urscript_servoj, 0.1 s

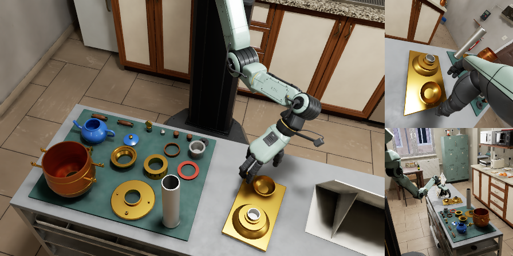R joints -46 31 80 -38 -105 76, 585 346 111, 0 1 -100, 75 -67 0, 100, tips 20 -4 149, 31 115 150, 8 115 150, -13 48 80. Torso joints 691. Base. Camera 1274 299 1093, -61 -18 -77, -33 94 4
servoj([-0.8006, 0.5403, 1.3897, -0.6685, -1.8278, 1.3209])
rq_move(34)
set_thumb([0.020, -0.004, 0.149])
set_index([0.031, 0.115, 0.150])
set_middle([0.008, 0.115, 0.150])
set_ring([-0.013, 0.048, 0.080])
set_torso([0.691])
set_base([0.000, 0.000, 0.0000])

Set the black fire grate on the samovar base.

servoj([-0.8002, 0.5393, 1.3989, -0.6716, -1.8382, 1.3125])
set_ring([-0.013, 0.048, 0.079])
